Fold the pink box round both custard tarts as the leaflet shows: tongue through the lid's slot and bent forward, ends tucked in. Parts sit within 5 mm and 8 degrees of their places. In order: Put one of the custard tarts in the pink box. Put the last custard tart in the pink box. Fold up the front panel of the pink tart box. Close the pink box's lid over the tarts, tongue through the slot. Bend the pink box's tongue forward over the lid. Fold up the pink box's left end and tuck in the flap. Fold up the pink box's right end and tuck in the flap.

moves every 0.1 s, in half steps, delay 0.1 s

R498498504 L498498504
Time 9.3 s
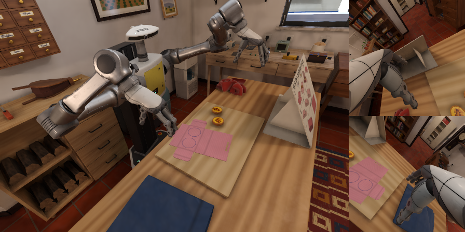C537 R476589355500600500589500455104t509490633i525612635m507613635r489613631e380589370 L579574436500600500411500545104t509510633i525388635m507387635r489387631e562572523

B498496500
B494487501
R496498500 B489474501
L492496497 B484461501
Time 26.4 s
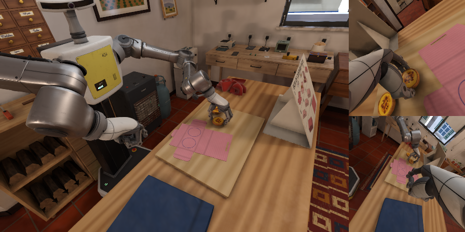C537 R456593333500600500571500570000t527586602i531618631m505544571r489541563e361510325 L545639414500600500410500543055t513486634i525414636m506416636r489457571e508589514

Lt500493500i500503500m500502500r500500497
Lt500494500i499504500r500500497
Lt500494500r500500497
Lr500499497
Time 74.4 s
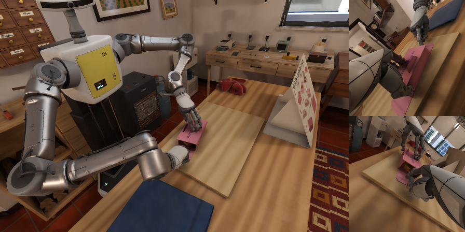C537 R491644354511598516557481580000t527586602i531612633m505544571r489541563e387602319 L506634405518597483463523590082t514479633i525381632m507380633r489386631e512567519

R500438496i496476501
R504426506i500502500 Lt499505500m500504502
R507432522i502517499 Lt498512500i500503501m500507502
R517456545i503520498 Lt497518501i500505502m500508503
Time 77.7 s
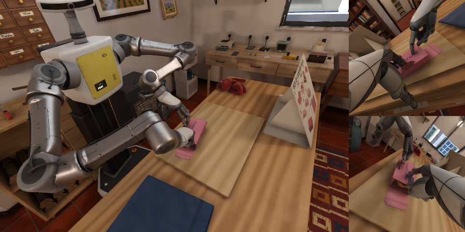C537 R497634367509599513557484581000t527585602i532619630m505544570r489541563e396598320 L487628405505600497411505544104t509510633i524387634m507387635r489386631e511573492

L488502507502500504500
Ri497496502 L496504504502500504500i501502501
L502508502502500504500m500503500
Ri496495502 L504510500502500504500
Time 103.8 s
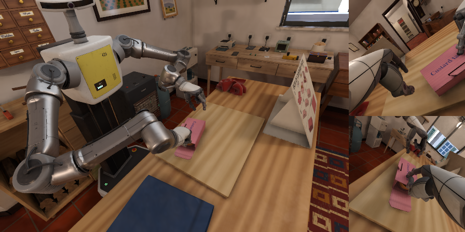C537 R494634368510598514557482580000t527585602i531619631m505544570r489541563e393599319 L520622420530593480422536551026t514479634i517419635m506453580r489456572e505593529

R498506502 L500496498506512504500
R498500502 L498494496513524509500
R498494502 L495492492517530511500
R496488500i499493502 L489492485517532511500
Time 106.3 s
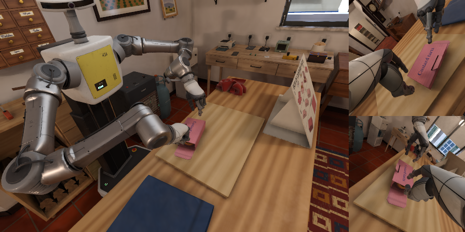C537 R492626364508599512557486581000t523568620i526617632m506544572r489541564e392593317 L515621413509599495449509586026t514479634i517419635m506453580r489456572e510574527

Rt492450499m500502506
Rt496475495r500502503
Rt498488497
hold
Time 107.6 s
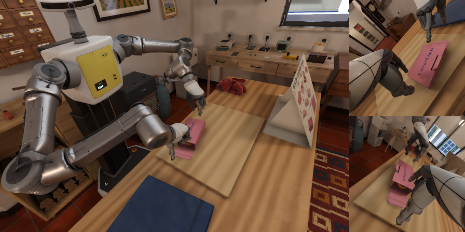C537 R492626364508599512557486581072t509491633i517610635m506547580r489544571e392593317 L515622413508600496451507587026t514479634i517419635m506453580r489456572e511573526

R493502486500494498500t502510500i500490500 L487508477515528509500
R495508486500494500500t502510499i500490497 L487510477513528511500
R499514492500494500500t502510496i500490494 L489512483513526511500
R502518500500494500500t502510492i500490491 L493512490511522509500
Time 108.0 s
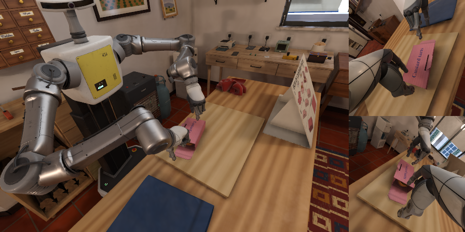C537 R491627360508599513553485584050t511505634i516595635m506547580r489544571e391593317 L513624409501600506470494595026t514479634i517419635m506453580r489456572e512567519

R504522506500494500500t502509490i500491491 L496508494510518507500
R506522506502494500500t502509492i500491494 L498512500
R504518506502494500500t502510496i501491498 L498516502
R502518504500494498500i501490500 L498518504
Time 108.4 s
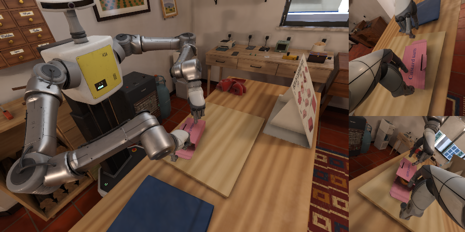C537 R492632360508599514549484586030t514518623i516581624m506547580r489544571e393595318 L512627407497599513483486598026t514479634i517419635m506453580r489456572e513565514

R500518506500494498500t501505500i501490500 L498514504
R500520502500494500500t501503500i501495500 L498518504
R502520500500494500500t501504500i501495500 L498520506
R502520502500494500500t501506500i500496500 L498522506
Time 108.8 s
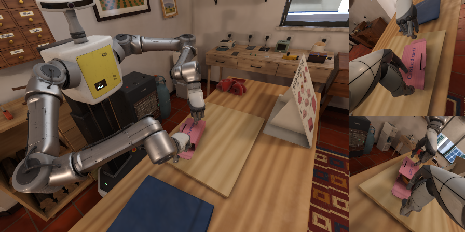C537 R492636361508599515545483588017t516526622i518570624m506547580r489544571e394598319 L512628407498599512483488598026t514479634i516421635m506453580r489456572e513567514

R500518504502494500500
R500512504t501505500i500498500
R502508502t500502500 Li500496502
Rt500504499i501494498m500500499r500500499 Li499495502
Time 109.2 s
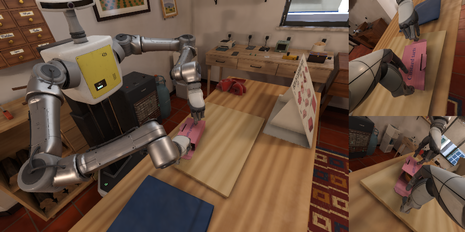C537 R493640361507598517541482589009t517532622i518567624m507547580r489544571e395599321 L512629407498599511483489598025t514479634i516422634m506453580r489456572e513567515

Rt500501500i500499500m500501500r500499500
Rt500502499i500498499 Li499494502
Rt500501500i499502500m500500501r500500501 Li500493502
Ri500501500
Li500492501
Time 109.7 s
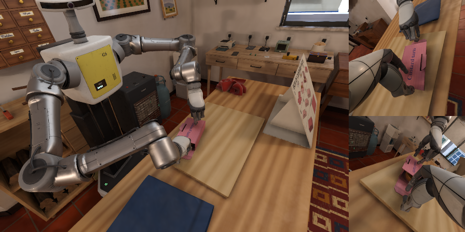C537 R493640361507598516542482589005t517535622i519565623m507547580r489543571e396600321 L512628407498599511483489598025t514479634i516423635m506453580r489456572e513567515

hold
R502500500 Li500491501
L498522506
Li499490501
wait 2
R500510502 L498524506i499489501
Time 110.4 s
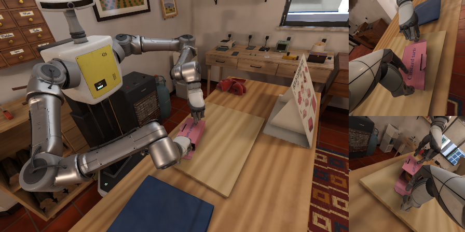C537 R493640361507598516542482589005t517536622i519566624m507547580r489543572e396600321 L512629407498599511483489598025t514479634i516422635m506453580r489456572e513567515

R502520504500498500500
R505518512 L500526506i500488501
R509506519
R507498514 Li499487501
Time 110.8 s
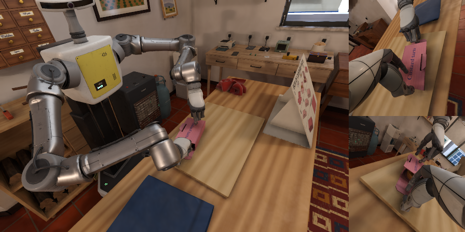C537 R493643362507598517541482589005t517536622i519566624m507547580r489543572e396601322 L512629407498599510483489598025t514479634i516422635m506453580r489456572e513567515

R504496506 L497526508i499487501
Li499486502
Rt501504500 Li499486502
Li499485502
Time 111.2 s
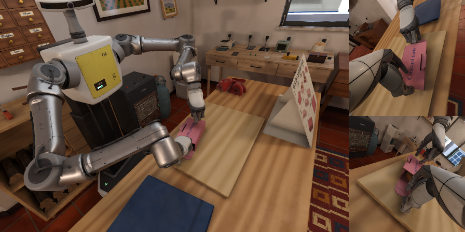C537 R494643364507598516541482590008t517533623i519566624m507547580r489543572e397601322 L512629407498599510483490598025t514479634i516422635m506453580r489456572e513568515

Rt501505499
Rt501506499
R506500504 Li499485501
R508500507t501507498 Li499484501
hold
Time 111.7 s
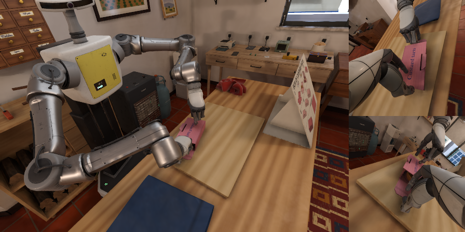C537 R494643364507598516541482590008t517532623i519566624m507547580r489543572e397601322 L512629407498599510483490598025t514479634i516421635m506453580r489456572e513568515

R508498505t502508498
R508494507t502509498 Li500483502
R505488508t502510497
R503484510t502511497 Li500482501
R503482510t502512496
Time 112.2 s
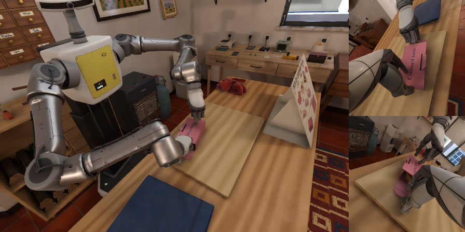C537 R495642364507598516541482589009t516531624i519566624m507547580r489543572e398601322 L512628407498599510482490598025t514479634i516422636m506453580r489456572e513567515

R507478512t503513496 Li499481501
R509474517 Li499481501
R511472521t503514495 Li499480501
R513474523t503515495
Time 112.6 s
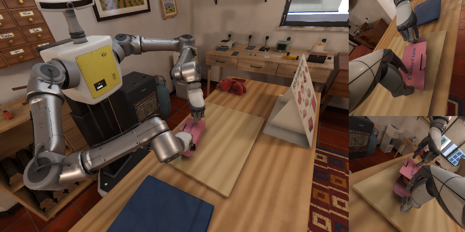C537 R495637365507598516541483589009t516532623i519566624m507547580r489543572e399599322 L512629407498599510482490598025t514479634i516422635m506453580r489456572e513567515

R514476527
R512478525t502512497 Li499480500
R500478502500500500500e503484492 Li499479500
R486474473t500502501 Le501502488
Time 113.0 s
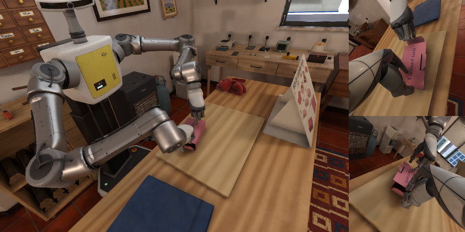C537 R497631369507598516541482590000t519544618i519566624m507547580r489543572e402597322 L512628407498599510482490598026t514479634i516421635m506453580r489456572e513568515

R475482448t499492503
R474498444t498490503
R483508461
Rt499496501
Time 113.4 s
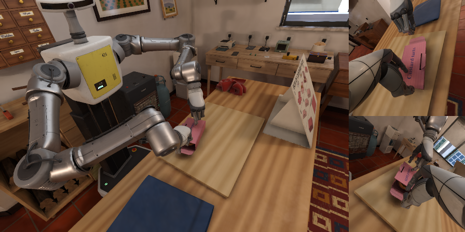C537 R493628361508598516541482590000t518540621i519566624m507547580r489543572e397594319 L512629407498599510483490598026t514479634i516419635m506453580r489456572e513567515

hold
Rt500499501
Li499481501
Rt499496504i499506505
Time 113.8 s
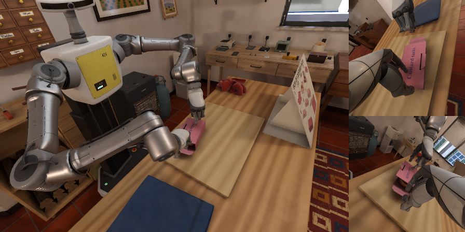C537 R493629359507598516541482589004t517536622i519566624m507547580r489543572e396594318 L512629407498599510483490598026t514479634i516420635m506453580r489456572e513567515

Rt496484510i497520511
Rt493468512i497535511
Rt493463506i499537504
Rt496471500
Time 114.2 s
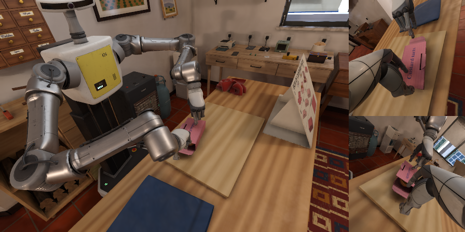C537 R492629359507598516541482589044t512512635i515596636m507547580r489543572e396594318 L512628407498599510483490598026t514479634i516420636m506453580r489456572e513567515

Ri501510498
hold
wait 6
Li499482500
Rt500502500i500496501
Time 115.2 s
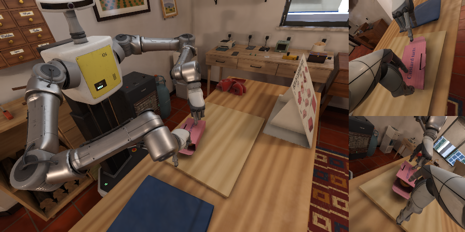C537 R493629359507598516541482589073t509490633i516612634m507547580r489543572e396594318 L512628407498599510483490598026t514479634i516419636m506453580r489456572e513567515

R500500498502510498500t501506500i500492501 L498526504
R498498496502526496500t501508501i500489501 L498522504
R496498498504536496500t502509500i500489500 L498518506
R496498502504538494500t502510500i500490500 L496516506508500501500
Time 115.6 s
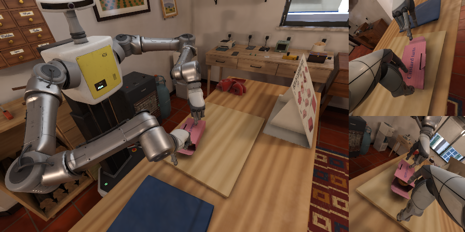C537 R493628359511598516551481584061t510497634i516601635m507547580r489543572e393594317 L512628407498599510483490598027t514479634i516418635m506453580r489456572e513567515

R498502506504536494500t502510500i500490500 L496514504i499484501
R499506510504536494500t502510500i500490500
R501508512504538494500t502511500i500490500 L498516502i500487500
R501510510504538494500t502511500i500495500
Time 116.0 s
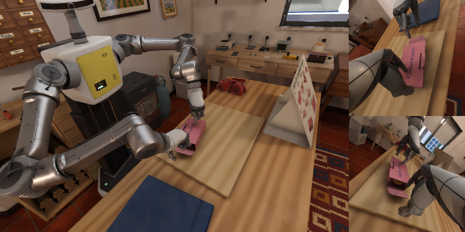C537 R493629360518597515571477567041t512511634i516588635m507547580r489543572e384597316 L512628408498599511483489598028t514479634i516416636m506453580r489456572e513566515

R501510510504538494500t502509500i500495500 Li500488500
R501510512504536494500t500499500 Li500489500
R501510510502536494500t500510499i501485498m500500498r500500498 Li500490501
R501510508502536494500t500498500i500499500m500501500r500500499
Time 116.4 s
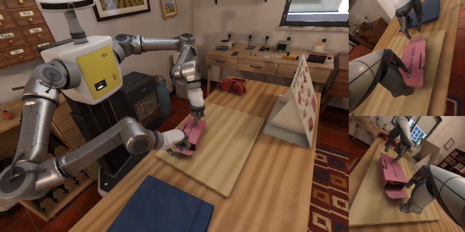C537 R493630362525596513585472545030t513518634i517581635m507547580r489543572e378604318 L512628408498599511483488598028t514479634i516416636m506453580r489456572e513566515

R500508504502532494500t500501500i499502500m500500501 Li500491501
R500506502502520496500i499505501m500500501r500500501 Li500492500
R500504500500510498500
Rt500501500 Li500493500
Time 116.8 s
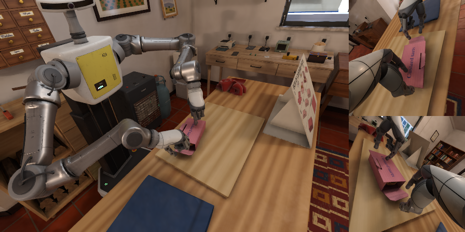C537 R494632362530595510591469528027t514520634i516580635m507547580r489543571e375614323 L512628408498599511483489598028t514479634i516417636m506453580r489456572e513566515

R500502502 Li500494500
hold
Li500494501
Li500495501
R498504500500502498500
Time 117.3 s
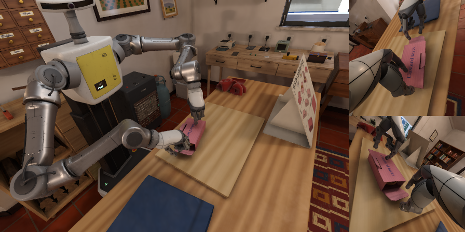C537 R494632362530595509591469527026t514521634i516580636m507547580r489543571e375615324 L512628407498599511483488598028t514479634i516417635m506453580r489456572e513566515

R498518500500510496500 Li500496501
R498530502502518496500
R502526504500524500500 Li500497501
R506514502497526508500
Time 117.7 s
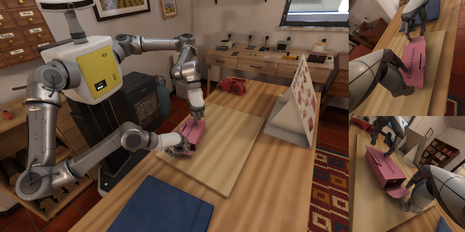C537 R494635362533594508592467521026t514521634i516580636m507547580r489543571e374620328 L512628407498599511483488598028t514479634i516417636m506453580r489456572e513566515

R508508505497526512500 Li500498501
R508506503499524514500 Li500498500
R508502503499520522500 Li500498500
R510498503500516528500 Li500499500
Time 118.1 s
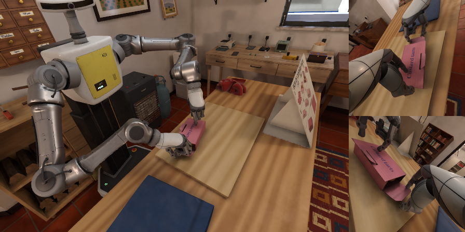C537 R495638362527596502596473504026t514521634i516580636m507547580r489543571e378626333 L512628407498599511483489598027t514479634i516418636m506453580r489456572e513566515

R512496503500516532500
R510496505500514532500
R510496507500510528500 Li501500501
R508498507502508526500t500504500i499501500
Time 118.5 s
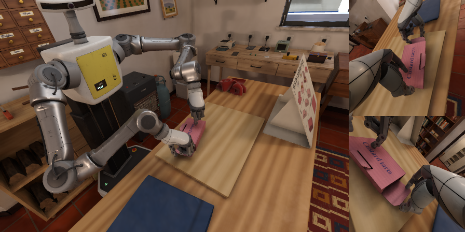C537 R496638363504600500600496492029t513518634i517580636m507547580r489543571e391622333 L512628407498599511483488598027t514479634i516418635m506453580r489456572e513566515

R507500509502508526500
R509502509502508526500t501505500
R509502511502508526500t501505500 Li501500500
R509502513503508520500 Li501500500
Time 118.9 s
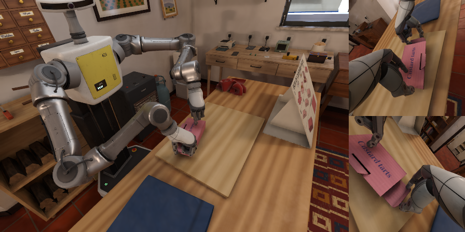C537 R497638364487599502598513487028t513519634i516580635m507547580r489543571e401617334 L512628407498599511483488598027t514479634i516419636m506453580r489456572e513566515

R507506516502506504500t501505500
R505508516499504488500 Li500500501
R501506516496504474500t501504499
R497504512492506465500
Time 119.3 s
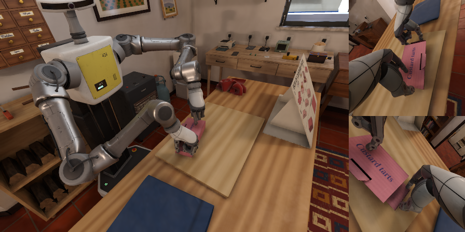C537 R498638366484599503597516483027t514521635i516580636m507547580r489543571e405617336 L512628407498599511483488598026t514479634i516420635m506453580r489456572e513566515

R494502506492514465500
R494502500494522472500
R496504500495528480500
R496504500495528486500
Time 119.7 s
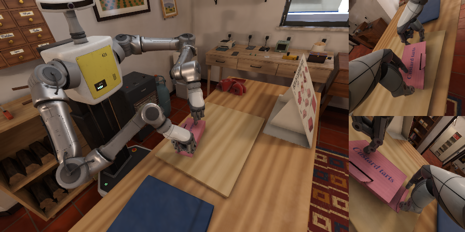C537 R498638366508600498595492471026t514522634i516581636m507547580r489543571e397624338 L512628407498599511483488598027t514479634i516419636m506453580r489456572e513566515

R494498498495518488500
R492490493493506486500
R489486489491500483500t500501500
R487488489491500479500
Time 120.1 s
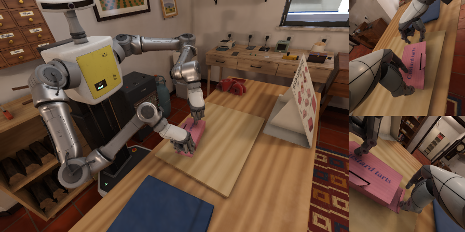C537 R497637365515599493591483461024t514524634i516581636m507547580r489543571e395628341 L512628407498599511483489598026t514479634i516420636m506453580r489456572e513566515

R487488489491500479500t500499501
R489490491493500482500t499498501
R492492495495498490500
hold
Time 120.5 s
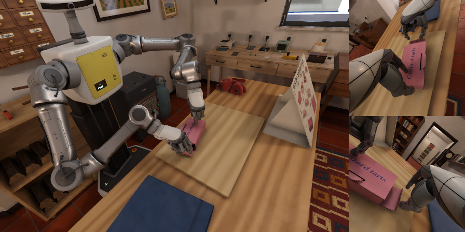C537 R495635363530595488587468463025t514522635i516581636m507547580r489543571e388631340 L512628407498599511483488598026t514479634i516420636m506453580r489456572e513566515

hold
hold
hold
R504486496506488496500e489482481
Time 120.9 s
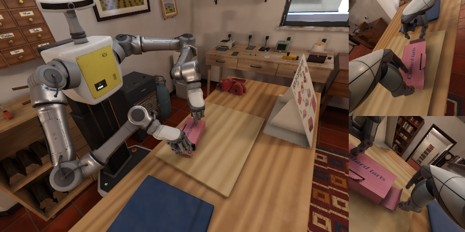C537 R495634363530595487587467464026t514522635i516581636m507547580r489543571e387631340 L512628407498599511483488598026t514479634i516420636m506453580r489456572e513566515

R508472495510474495500
R514466495512466493500
R520472501515466491500
R527482512515464489500
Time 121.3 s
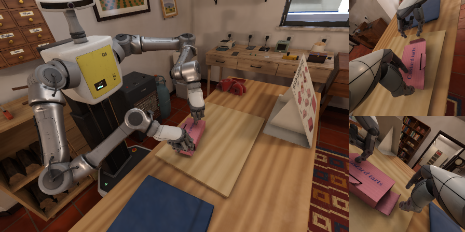C537 R498630362534594499591466477026t514522635i516581636m507547580r489543571e384626335 L512628407498599511483488598026t514479634i516420635m506453580r489456572e513566515

R533492518517464489500
R535504520517462491500
R533512518517462491500
R529518518517462489500
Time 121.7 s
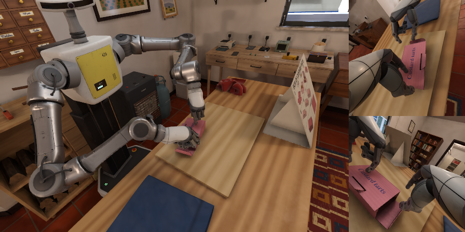C537 R505629367538591519593462498026t514522635i516581636m507547580r489543571e383620330 L512628407498599511483488598026t514479634i516420635m506453580r489456572e513566515

R525522518517464489500 Li500498500
R519520517515466491500
R515516515512468493500
R509512511510478495500
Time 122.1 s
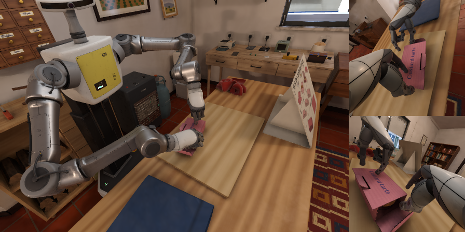C537 R509633371536586537588456516026t514522635i516581636m507547580r489543571e385613325 L512628407498599512483488598026t514479634i516420635m506453580r489456572e513566515

R507508509506488496500
hold
hold
hold
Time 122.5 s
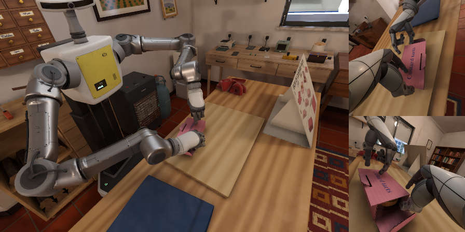C537 R511635372534583543586453522026t514522635i516581636m507547580r489543571e387606321 L512628407498599512483488598026t514479634i516420635m506453580r489456572e513566515

Li500498501
hold
R500500504
hold
Li501498502
hold
Li500497501
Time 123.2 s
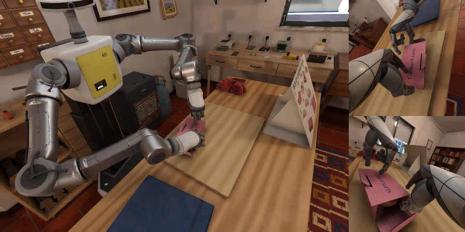C537 R511635373534583543586453522026t514522635i516581636m507547580r489543571e387607322 L512628407498599511483488598026t514479634i516421636m506453580r489456572e513566515

R500498504
R499498508
R499498512
R499498512
R501500510 Li500496501
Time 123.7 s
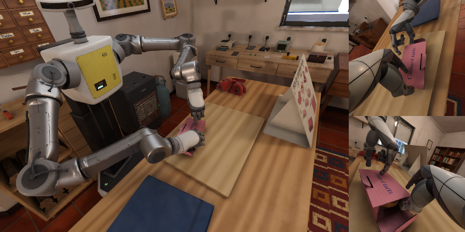C537 R510635374534583543586453522026t514522635i516581636m507547580r489543571e387607322 L512628407498599511483488598026t514479634i516421636m506453580r489456572e513566515

R499500508
R500502506 Li500496500
R500500504
hold
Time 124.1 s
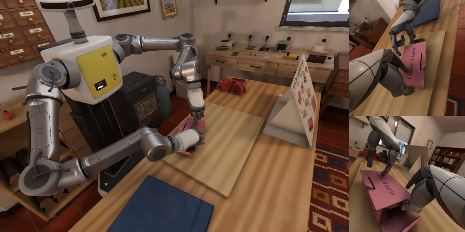C537 R511635375534583543586453522026t514522635i516581636m507547580r489543571e388608323 L512628407498599511483488598026t514479634i516420636m506453580r489456572e513566515

Li500496501
hold
hold
R498498504
R498498506
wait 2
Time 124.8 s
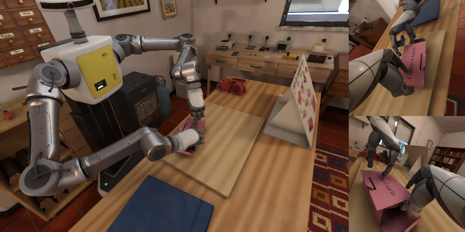C537 R510635376534583543586453522026t514522635i516581636m507547580r489543571e388609323 L512628407498599511483488598026t514479634i516420635m506453580r489456572e513566515

R499498492
R499496482 Li499495501
R495492482498508500500
R491490487494516500500
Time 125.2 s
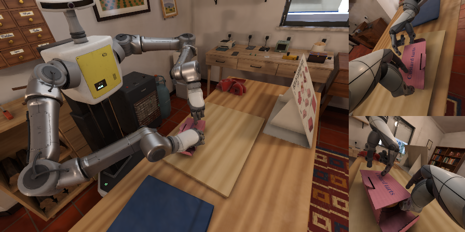C537 R510635374534583543586453522026t514522635i516581636m507547580r489543571e387607322 L512628407498599512483488598026t514479634i516420635m506453580r489456572e513566515

R489488491494518500500
R491486489492518499500
R489486491492520499500
R486486493492520499500
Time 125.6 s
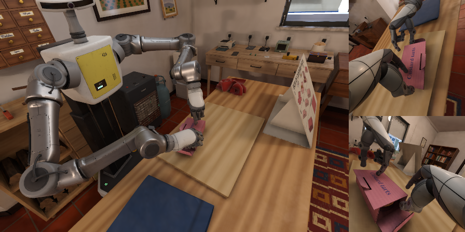C537 R509632371539585535588454514026t514522635i516581636m507547580r489543571e383614325 L512628407498599512483488598026t514479634i516420635m506453580r489456572e513566515

R484488493494520500500
R484488493492520501500 Li500495501
R484488493492520501500
R483488491492520499500
